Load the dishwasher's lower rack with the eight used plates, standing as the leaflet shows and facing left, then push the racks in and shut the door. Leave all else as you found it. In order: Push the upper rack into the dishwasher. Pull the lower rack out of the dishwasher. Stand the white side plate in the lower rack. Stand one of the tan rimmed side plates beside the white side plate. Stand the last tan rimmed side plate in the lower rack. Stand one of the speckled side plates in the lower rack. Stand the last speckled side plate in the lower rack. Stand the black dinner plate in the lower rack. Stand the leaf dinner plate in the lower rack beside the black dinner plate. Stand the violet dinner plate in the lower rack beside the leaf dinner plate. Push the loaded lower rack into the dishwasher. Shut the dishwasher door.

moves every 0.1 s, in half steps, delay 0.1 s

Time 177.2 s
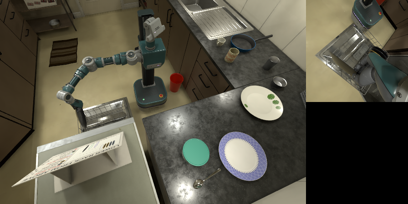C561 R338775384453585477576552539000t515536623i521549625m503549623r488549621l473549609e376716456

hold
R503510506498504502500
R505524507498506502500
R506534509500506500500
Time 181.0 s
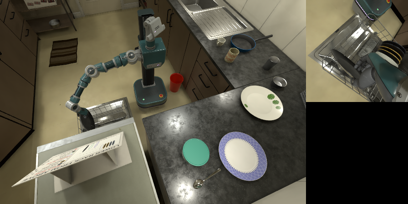C561 R334811383452585479577552536031t515522625i521568625m504568625r487568621l472570610e381723443

R507470505
R509458504
R511448504
R519440505500502498500
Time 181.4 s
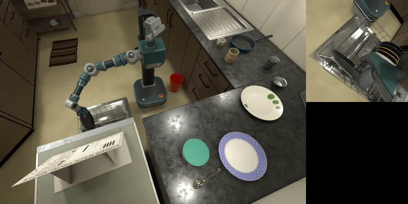C561 R335806384452585479577553536029t515523625i521568625m504568625r487568621l472571610e379721446

R540430499505506493500t500501500
R565420488508512488500t500502500
R586418480511516484500
R598418478513518481500t500502500
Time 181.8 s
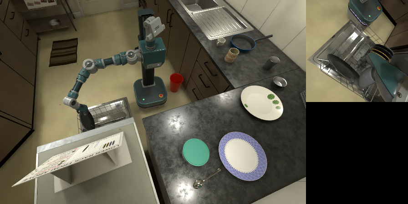C561 R343792383455588483581548534028t515524625i521568625m504568625r487568621l472571610e378717451

R607420474512520479500
R611420473512520479500
R611422475510520480500
R610426477511520482500
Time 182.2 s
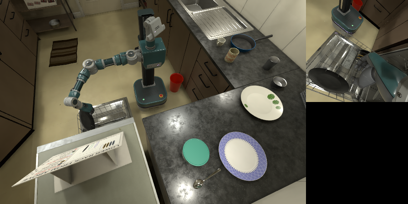C561 R365775379467594497591533525027t515526625i521568625m504568625r487568621l472571610e378716449

R611430483509520482500
R614434487507520482500
R614434489505522483500
R614434487505522483500
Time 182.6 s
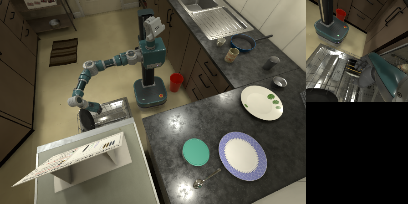C561 R389760375479598507597520513026t515526625i521568625m504568625r487568621l472571610e380716445

R614434487505522485500
R614436487503520485500
R614438491503520485500
R615438495503522485500r500499500l500499500
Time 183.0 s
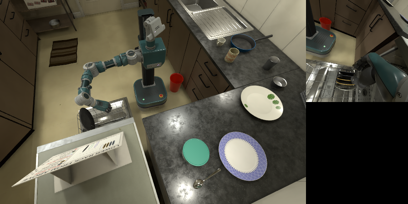C561 R414746372491599512600509499026t515526625i521568625m504568625r487568621l472571610e382716441

R615434497502522487500
R613430497500522488500
R613428497500522488500
R616428499500522488500
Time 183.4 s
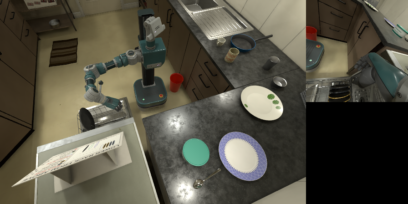C561 R438733371502599514599500483026t515526625i521568625m504568625r487568621l472570610e385715435

R616430501500524490500
R617430504498524490500t500502500e521458474
R615428507498524490500t500501500i500499500m500499500e522444476
R614424509496526491500e529452470
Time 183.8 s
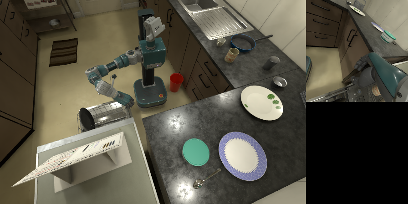C561 R463718371512598513594493467026t515526625i521568625m504568625r487567621l472570610e390711426

R612428511496528491500
R608428514494528491500
R603432517494528491500
R599438520492528491500
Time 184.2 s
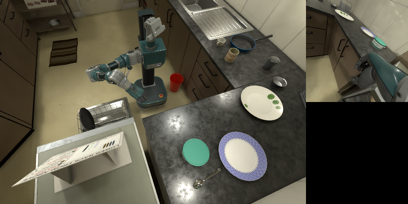C561 R487703373520598507585486450024t516527625i521567625m504567625r487567621l472570610e398701418

R592442521490530492500e541448478
R588446522490532492500e544444484
R583452521488534492500e546444487
R581458517484534493500
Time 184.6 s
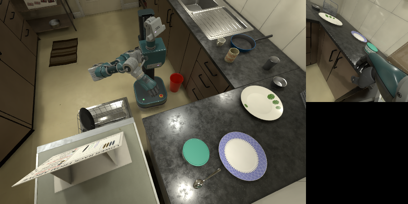C561 R507690377526597496572478434024t516527625i521567625m504567625r487567621l472570610e408690413

R574466513480536493500
R571478507478538494500
R565492502477542496500
R560504497475542499500
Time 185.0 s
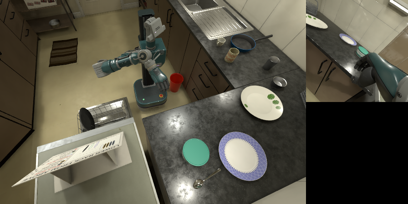C561 R523683378527594477551466421024t516527625i521567625m504567625r487567621l472570610e421678410

R548512495475538499500
R536516495478534500500e561464499
R524514496482524501500
R514510497488514502500
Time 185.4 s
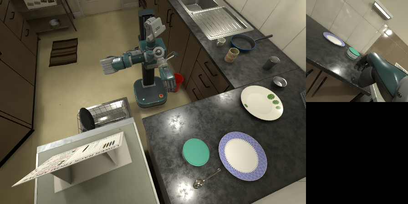C561 R533685376518588455528452417024t516527625i521567625m504567625r487567621l472570610e435669409

R506506499
hold
R500500502500500500500
hold
hold
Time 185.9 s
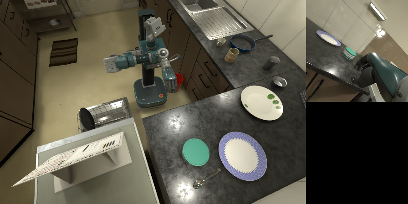C561 R534686375515585450523448418024t516527625i521567625m504567625r487567621l472570610e439667409

hold
R502500502
R502502502
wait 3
B502500503
B506501511
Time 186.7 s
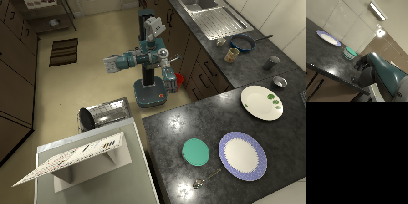C561 R534687375515585450523448418024t516527625i521567625m504567625r487567621l472570610e439667409

B513503523
B521504535
B527506546
B533507556
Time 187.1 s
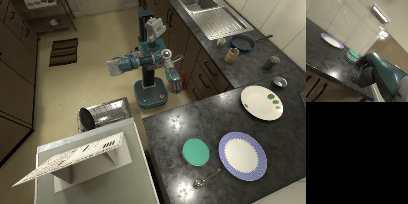C561 R544686373518585451528448419024t516527625i521567625m504567625r487567621l472570610e447667401

B537509565
B541510572
B543511576
B545511578
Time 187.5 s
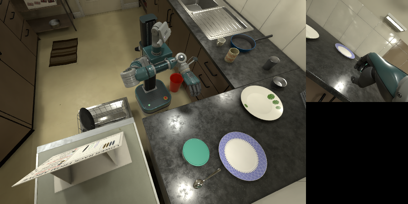C561 R574687370526585455542448426024t516527625i521567625m504567625r487567621l472570610e474667381

B545511579
B544511579
B542510576
B540510570
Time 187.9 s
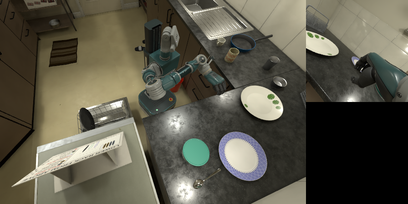C561 R612687375536585462558448437024t516527625i521567625m504567625r487567621l472570610e512667362

B536508563
B532507555
B526505546
B520504535
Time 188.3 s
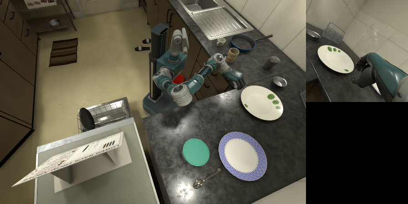C561 R641687385542585470569448450024t516527625i521567625m504567625r487567621l472570610e545667353

B513503523
B506501510
hold
hold
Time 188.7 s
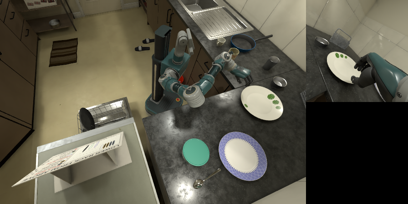C561 R652687391545585473572448455024t516527625i521567625m504567625r487567621l472570610e559667352

hold
hold
hold
hold
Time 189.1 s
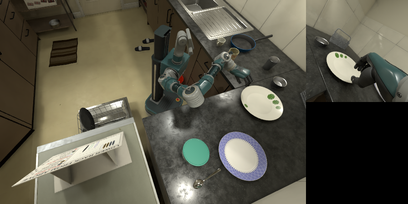C561 R652687391545585473572448455024t516527625i521567625m504567625r487567621l472570610e559667352

hold
R508540500495500493500
R518580499492500487500
R524604496491500485500e530544484
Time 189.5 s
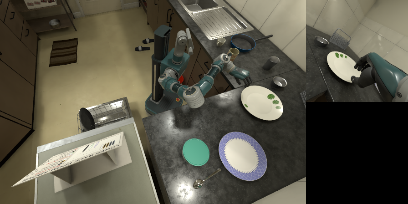C561 R653692390547583471571444456024t516527625i521567625m504567625r487567621l472570610e559668351

R524600496491500485500e530542488
R523578494492500489500e527538491
R526552489495500495500e521530492
R528528485e511522494
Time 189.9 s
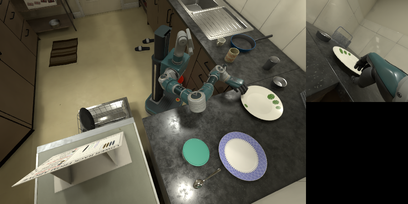C561 R659710388554577466565436459024t516527625i521567625m504567625r487567621l472570610e566677349

R527516483e507516495
R529510482500500500500t499497500e505512495
R531508480
R529506480t499494501
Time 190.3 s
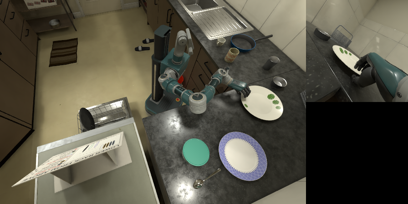C561 R665713384555576466565436460020t516531623i521567625m504567625r487567621l472570610e568680348

R527504483t499497501i500498500m500498500r500498500l500497500
R520504488t499500501i500495500m500496500r500495500l500495500
R511504494t500495501m500496500l500494500
R504502499t500495501i501495500m500495500r500495500l500494500
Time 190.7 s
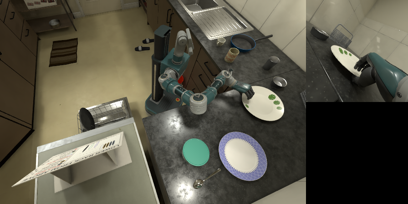C561 R669713381555577466565436459016t515532623i520564625m504564625r487564621l472566610e569682348

R502498500i501495500m500495500r500495500l500494500
R504498499i500495500m500495500r500495500l500494500
R504496499i500495500m500495500r500495500l500494500
R502496500i500495500m500495500r500495500l500494500
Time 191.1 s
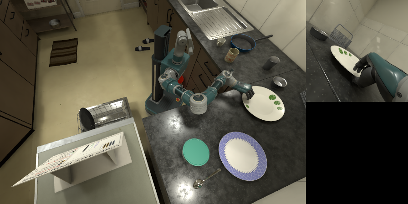C561 R670712381555576466565436460013t515529624i521558625m504558625r487559621l472559610e569682348

R500494500i500495500m500495500r500495500l500495500
R500492500i500495500m500495500r500495500
R500492502t500504500i500498499m500500499r500494500l501497500
R501490504t501518495i499493496m500498498r500496500
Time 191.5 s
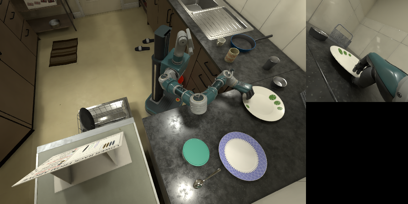C561 R670711380555577466565436459011t515526624i521552626m504553625r487553622l472553610e569682348

R501488504t503533488i499486493m500495496
R499482504t505539480i498482490m501491495e494488503
R499472504503500504500t504533482r502493497e493482505
R498446502508500513500t504534482i496479489m501491496r502492496l500497499e488470510
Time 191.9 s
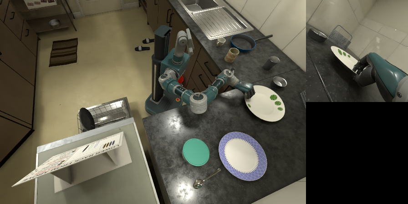C561 R671709381555577466565436459000t516537622i523550624m505551623r487551622l473552610e569680349

R498418502515500524500e487458517
R496398503518500529500i497478489e493452526
R499390504520500531500r501496498e502454534
R497386507517500525500e508456541
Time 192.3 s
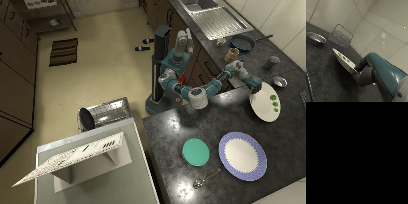C561 R670692381540588475575452453000t516537622i521550625m505549623r488547620l473549609e567672352

R496384509512500518500i498477487m499493497r500498499e510458545
R492382510506500511500e511458547
R488384510505500507500e510458551
R488384510506500511500e518458562
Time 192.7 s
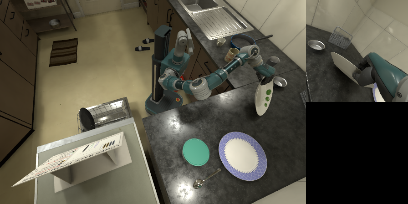C561 R668668382529594483580466450000t517538622i521550625m503549624r488547621l473549609e568663362

R489390508509500517500t503531483i498475485m502492495r501497499l501499500e529460578
R495416505509500517500
R496446503509500515500
R496460501508502513500
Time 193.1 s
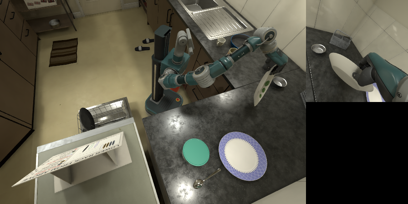C561 R666648384517598490583480449000t517539622i521551625m504549624r488547621l473549609e573655376

R496460501508502513500
R497466505506500511500
R497482507
Rt502530484i498474485l500499499
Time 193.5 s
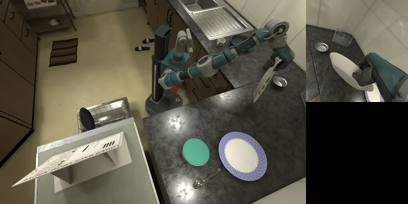C561 R665641384509600496585490448000t517539622i521551625m504549624r488547621l473549609e580653393

hold
hold
R498498502
hold
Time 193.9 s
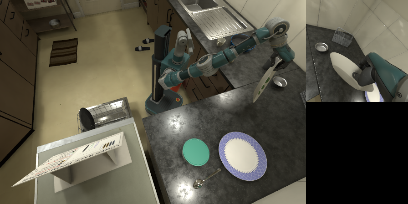C561 R665641384509600495585490448000t517539622i520551625m504549624r488547621l473548608e581652395

R496498503
hold
R496498503t501530485i498473485r500498499l501500500
hold
hold
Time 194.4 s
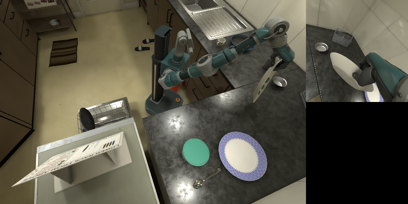C561 R665641384509599495585490448000t517539622i521551625m504549624r488547621l473548608e581652394

B498500498
B493500491
B483499479
B473499466
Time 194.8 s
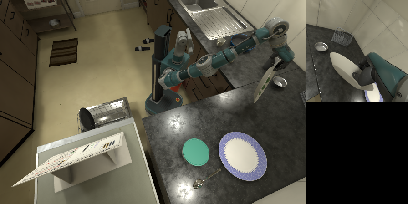C561 R664642383508600495584490447000t517539622i521551625m504549624r488547621l473549609e579652394

B463499454
Rt500530484i497473483m501491494r500498499 B455499444
B449499436
B444500430
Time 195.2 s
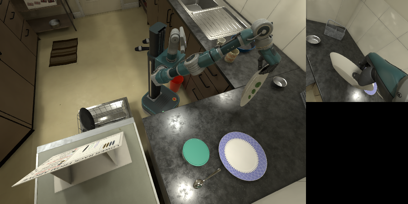C561 R641641376508600494577490437000t517539622i521551625m505549624r488547621l473549609e559652398

B440501425
B437501421
B437501420
B438501421
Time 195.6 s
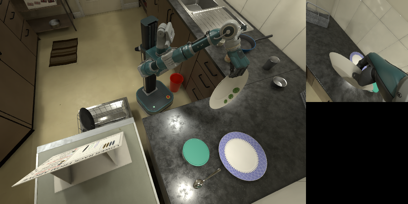C561 R601641370507600492561490422000t517538622i521550625m507549624r488547621l473549609e525652409

B441500425
B445500430
B451500438
B457500446
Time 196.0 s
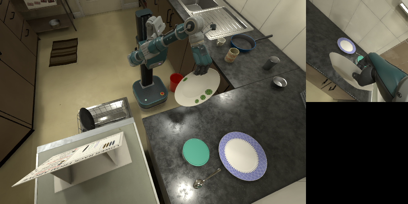C561 R560641374505599491542490410000t517538622i521550625m507549624r488547621l473549609e495652428

B466499457
Rt499529485i497473483r500499500 B475499468
B485499481
hold
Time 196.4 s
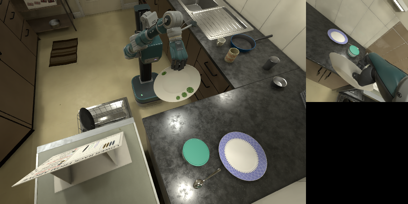C561 R536641380504599490530490405000t517538622i521550625m507549624r487547621l473549609e479653443

Ri497472483r501498499
hold
hold
hold
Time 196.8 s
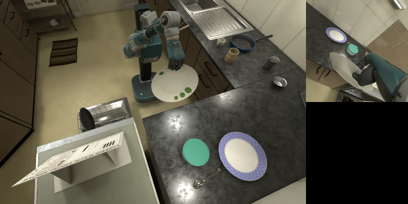C561 R534642380503600491529490405000t517538622i521550625m507549624r488547621l473549609e478653444

hold
hold
hold
R496500503500498500500
